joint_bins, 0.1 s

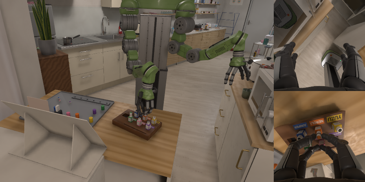R joints -19 21 14 77 123 136 98, 569 -59 93, 12 -7 -99, 68 73 3, 11, tips 19 -15 147, 18 13 147, -18 7 146, -18 -7 147. L joints 45 -16 83 60 67 -156 139, 391 510 253, 15 15 -98, 46 -89 -6, 126, tips 18 74 147, 18 -74 147, -18 -74 147, -18 74 147. Torso joints 807. Base. Camera 1491 -75 672, -90 -3 -43, -5 100 4

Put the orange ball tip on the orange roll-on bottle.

128 128 128 128 128 128 128 30 128 126 128 128 129 128 128 128 128 128 128 128 128 128 128 128 128 128 128 255 128 128 128 128 128 128 128 128 128 128 128 128 128 128 128 128
